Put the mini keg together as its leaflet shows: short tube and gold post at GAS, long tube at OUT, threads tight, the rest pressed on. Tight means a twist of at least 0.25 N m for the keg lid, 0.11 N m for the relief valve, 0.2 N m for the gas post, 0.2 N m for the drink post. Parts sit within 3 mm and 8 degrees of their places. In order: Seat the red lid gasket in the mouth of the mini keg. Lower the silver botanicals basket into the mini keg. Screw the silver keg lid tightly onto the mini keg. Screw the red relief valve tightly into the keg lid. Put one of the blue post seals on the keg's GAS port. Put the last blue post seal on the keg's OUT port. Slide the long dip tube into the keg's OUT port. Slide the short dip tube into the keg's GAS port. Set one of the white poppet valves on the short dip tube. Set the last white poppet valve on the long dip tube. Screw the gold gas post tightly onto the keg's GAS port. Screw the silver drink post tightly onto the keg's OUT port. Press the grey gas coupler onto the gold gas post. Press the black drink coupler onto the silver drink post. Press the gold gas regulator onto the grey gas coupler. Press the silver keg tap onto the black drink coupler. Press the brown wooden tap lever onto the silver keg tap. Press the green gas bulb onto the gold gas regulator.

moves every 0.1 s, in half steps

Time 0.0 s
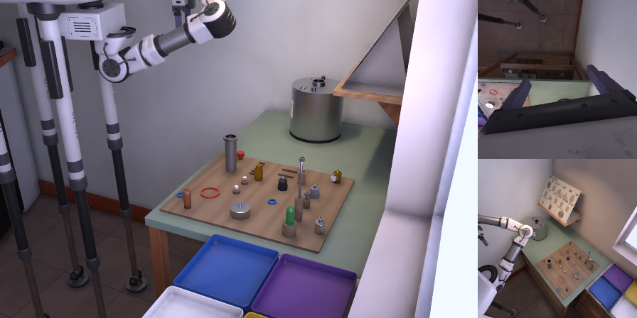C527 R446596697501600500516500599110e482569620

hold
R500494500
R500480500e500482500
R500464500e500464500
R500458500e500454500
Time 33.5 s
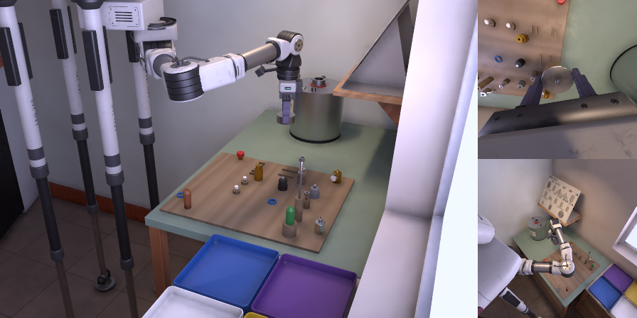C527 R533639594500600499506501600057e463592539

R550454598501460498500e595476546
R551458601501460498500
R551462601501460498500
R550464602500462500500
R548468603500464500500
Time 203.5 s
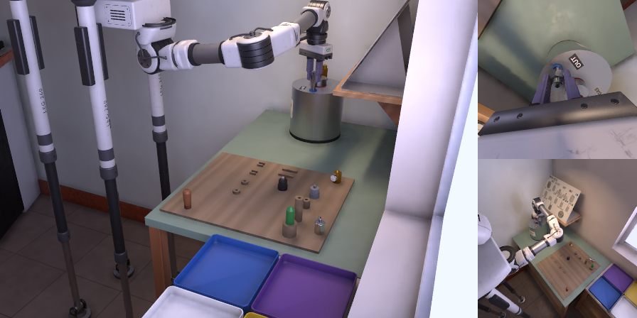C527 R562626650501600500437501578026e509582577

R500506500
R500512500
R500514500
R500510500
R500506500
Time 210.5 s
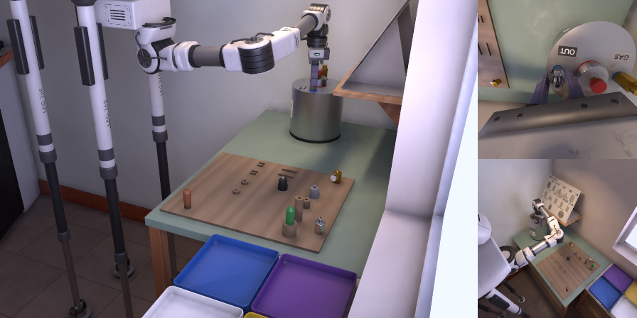C527 R562629650501600500509500600033e510586577

R500500500500390500500
R500502500500414500500
R500500500500454500500
hold
hold
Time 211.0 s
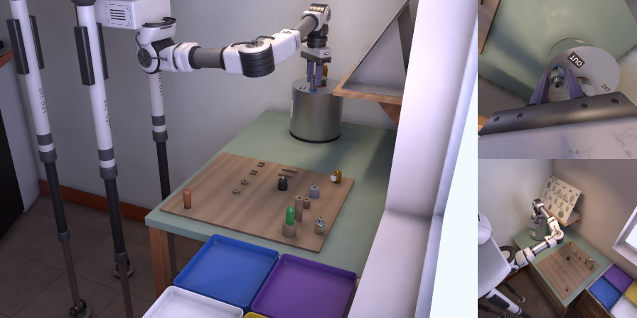C527 R562629650501600500451500587033e510588578

R500500500500502500493
hold
R500500500500500500500
hold
hold
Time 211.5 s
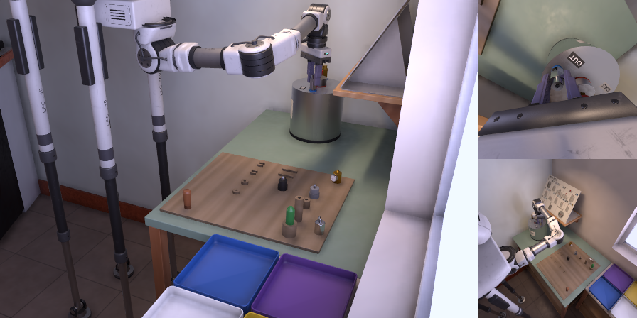C527 R562629650501600500452500587027e510588578

R500500500500500500493
hold
R500500500500500500493
R500500500500524500500
R500500500500566500500e496466500
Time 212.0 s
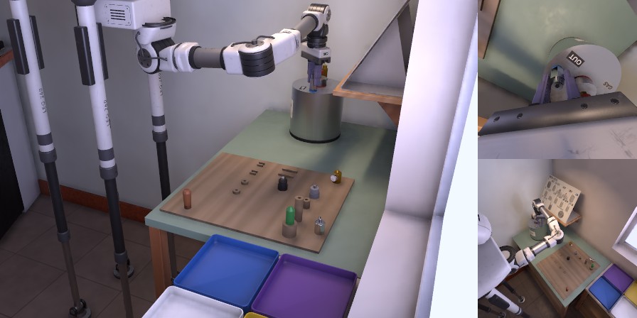C527 R562629650501600500462500592026e510588578

R500500500500598500500
R500500500500610500500
R500500500500612500500
R500500500500612500500
R500500500500612500500
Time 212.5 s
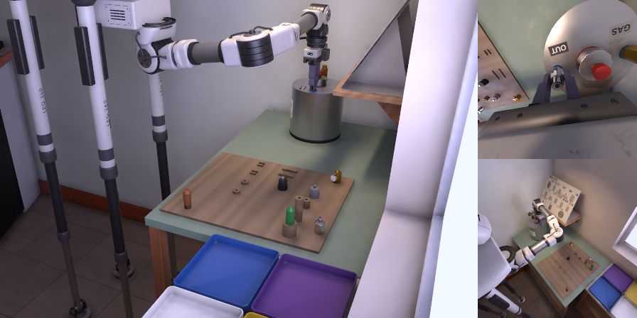C527 R562629650501600500555499584026e509581577

R500500500500612500500
R502500501500612500500
R502500501500612500500
R502500501500614500500
R502500501500614500500
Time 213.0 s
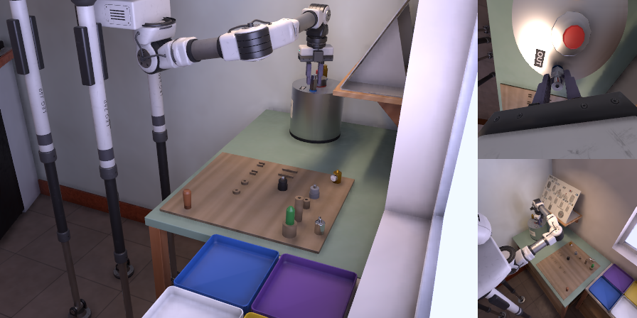C527 R562629650501600500600499499026e508577578

R502500501500612500500
R503500499500612500500e497490501
R503500499500612500500
R503500499500612500500
R502500501500612500500
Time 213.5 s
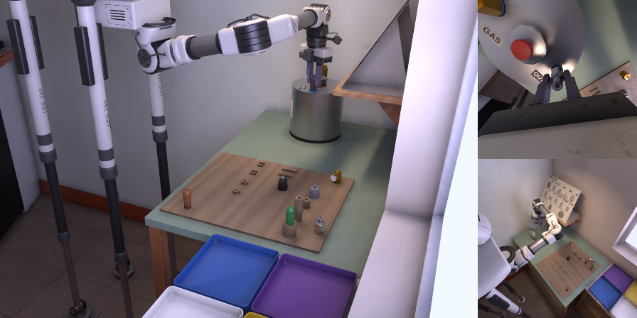C527 R562629650500600500554499416026e507573578

R503500499500612500500
R503500499501612498500
R503500499501612498500
R503500499500612500500e496486503
R503500499500612500500
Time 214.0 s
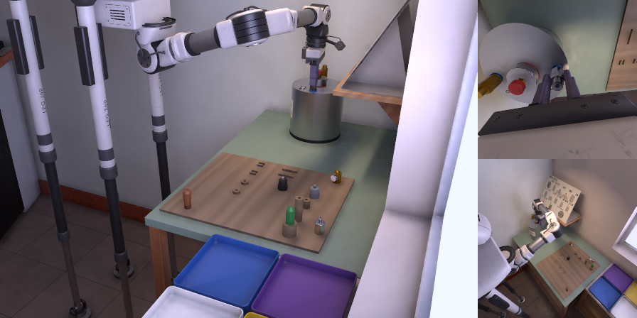C527 R562629650500600500468500405026e506567579

R503500499500612500500e501506498
R503500499500614500500e502512496
R501500498500614500500
R501500498500612500500e501502498
R501500498500612500500e503506499
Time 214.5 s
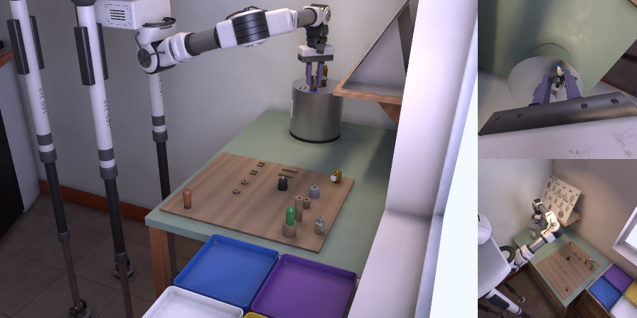C527 R562629650500600500401500485026e506567579

R501500498500612500500
R501500498500588500500
R501500498500546500500
R501500498500514500500
hold
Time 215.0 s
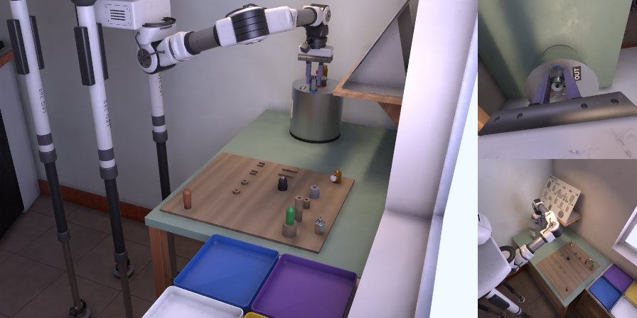C527 R562629650500600500406500535026e505566580

hold
R501500498500500500515
R501500498500500500507
hold
hold
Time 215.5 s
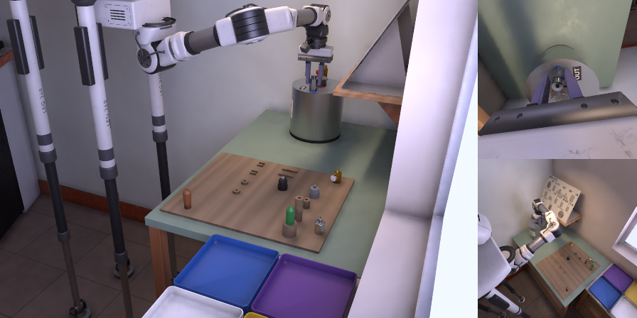C527 R562629650501600500406500535033e505566580

hold
hold
R499500502500476500500
R499500502500434500500
R500500500500402500500
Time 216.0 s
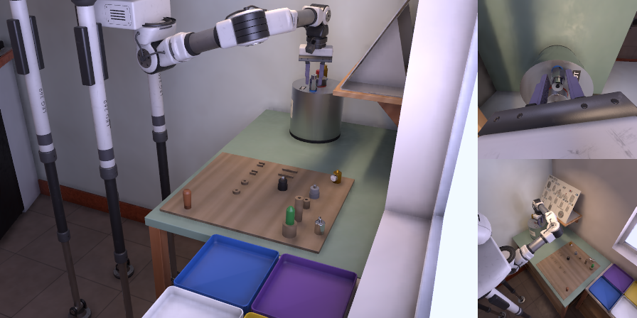C527 R562629650500600500401501516033e506567579

R502500501500390500500
R500500500500390500500
R500500500500390500500
R500500500500390500500e505528494
R502500501500390500500
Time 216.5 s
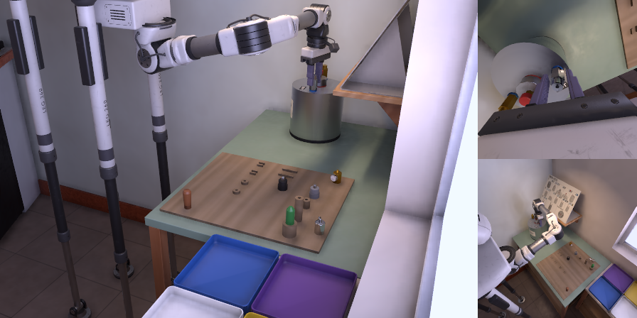C527 R562629650500600500432500427033e507573578

R500502500500388500500
R500500500501388498500
R500500500501390498500
R500500500500390500500
R499502502500390500500
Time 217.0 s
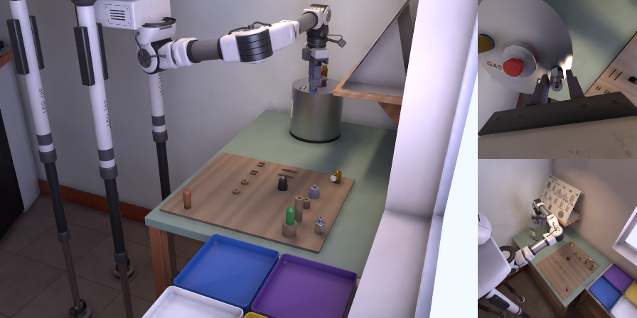C527 R562629650500600500532500405033e508578577

R500500500500390500500
R500500500498390499500
R500500500500390500500
R499500502500388500500
R500500500500390500500e503518499
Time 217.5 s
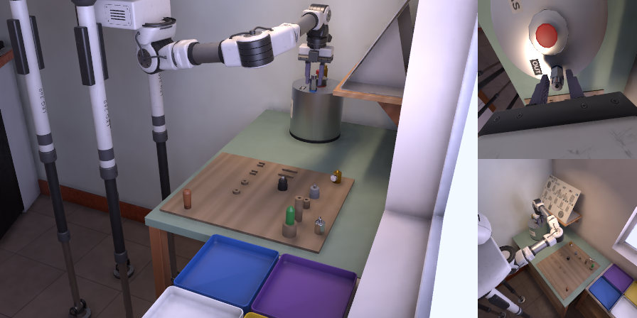C527 R562629650501600500594499465033e509582577

R500500500500390500500
R500500500500390500500
R500500500500390500500
R500500500500390500500
R500500500500388500500
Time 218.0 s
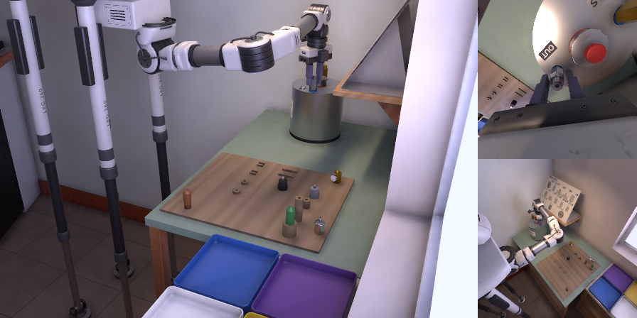C527 R562629650501600500575499566033e510585578

R500500500500388500500
R498500499500390500500
R498500499500390500500
R500500500500390500500e498490499
R500500500500390500500
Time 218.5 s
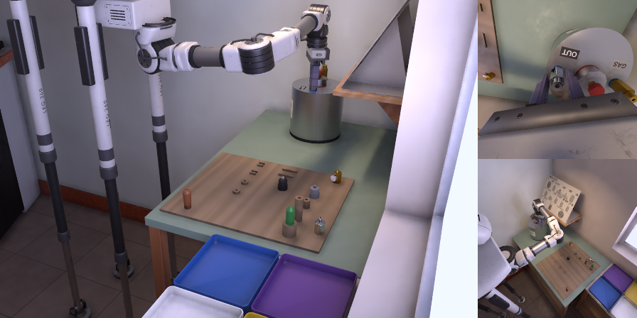C527 R562629650501600500487500599033e510586577

R501500498500412500500
R500500500500454500500
hold
hold
R500500500500500500493
